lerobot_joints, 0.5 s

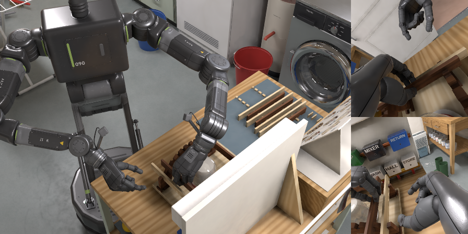R joints 77 27 -93 92 32 -28 120, 556 77 1009, 4 82 -57, 100 -5 0, 30, tips 15 16 124, 15 78 126, 7 44 74, -10 40 66, -21 39 60. L joints 69 42 -62 71 99 -65 -45, 578 215 984, 4 -7 -100, -44 90 -8, 4, tips 15 -38 124, 23 -57 125, 6 -57 125, -10 -43 56, -22 -42 50. Torso joints 348. Base. Camera 1331 5 2107, -67 17 -72, 27 96 -2
{"right_j1.pos": 77.2, "right_j2.pos": 26.8, "right_j3.pos": -93.2, "right_j4.pos": 92.5, "right_j5.pos": 31.6, "right_j6.pos": -28.3, "right_j7.pos": 120.4, "right_grip.pos": 32, "right_thumb_x.pos": 15.3, "right_thumb_y.pos": 15.7, "right_thumb_z.pos": 124.4, "right_index_x.pos": 15.3, "right_index_y.pos": 78.2, "right_index_z.pos": 125.7, "right_middle_x.pos": 6.6, "right_middle_y.pos": 43.9, "right_middle_z.pos": 74.4, "right_ring_x.pos": -9.9, "right_ring_y.pos": 39.9, "right_ring_z.pos": 65.9, "right_little_x.pos": -21.2, "right_little_y.pos": 38.7, "right_little_z.pos": 59.8, "left_j1.pos": 68.8, "left_j2.pos": 42.3, "left_j3.pos": -61.9, "left_j4.pos": 70.8, "left_j5.pos": 98.9, "left_j6.pos": -65.4, "left_j7.pos": -45.4, "left_grip.pos": 4, "left_thumb_x.pos": 14.5, "left_thumb_y.pos": -37.6, "left_thumb_z.pos": 124.2, "left_index_x.pos": 23.2, "left_index_y.pos": -56.8, "left_index_z.pos": 125.1, "left_middle_x.pos": 6.4, "left_middle_y.pos": -56.8, "left_middle_z.pos": 125.4, "left_ring_x.pos": -10.4, "left_ring_y.pos": -43.4, "left_ring_z.pos": 55.6, "left_little_x.pos": -22.0, "left_little_y.pos": -41.5, "left_little_z.pos": 50.4, "t1.pos": 348.1, "forward.pos": 0.0, "left.pos": 0.0, "turn_left.pos": 0.0}

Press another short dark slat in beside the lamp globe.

{"right_j1.pos": 77.2, "right_j2.pos": 26.8, "right_j3.pos": -93.2, "right_j4.pos": 92.6, "right_j5.pos": 31.5, "right_j6.pos": -28.4, "right_j7.pos": 120.4, "right_grip.pos": 32, "right_thumb_x.pos": 15.2, "right_thumb_y.pos": 15.8, "right_thumb_z.pos": 124.4, "right_index_x.pos": 15.3, "right_index_y.pos": 78.9, "right_index_z.pos": 125.6, "right_middle_x.pos": 6.6, "right_middle_y.pos": 43.9, "right_middle_z.pos": 73.7, "right_ring_x.pos": -9.9, "right_ring_y.pos": 39.9, "right_ring_z.pos": 65.8, "right_little_x.pos": -20.9, "right_little_y.pos": 38.6, "right_little_z.pos": 59.9, "left_j1.pos": 72.1, "left_j2.pos": 44.8, "left_j3.pos": -60.4, "left_j4.pos": 73.3, "left_j5.pos": 99.0, "left_j6.pos": -69.0, "left_j7.pos": -41.2, "left_grip.pos": 15, "left_thumb_x.pos": 14.3, "left_thumb_y.pos": -31.7, "left_thumb_z.pos": 124.4, "left_index_x.pos": 22.8, "left_index_y.pos": -60.8, "left_index_z.pos": 125.2, "left_middle_x.pos": 6.4, "left_middle_y.pos": -62.5, "left_middle_z.pos": 125.4, "left_ring_x.pos": -10.6, "left_ring_y.pos": -43.7, "left_ring_z.pos": 55.3, "left_little_x.pos": -21.4, "left_little_y.pos": -41.1, "left_little_z.pos": 50.7, "t1.pos": 348.1, "forward.pos": 0.0, "left.pos": 0.0, "turn_left.pos": 0.0}
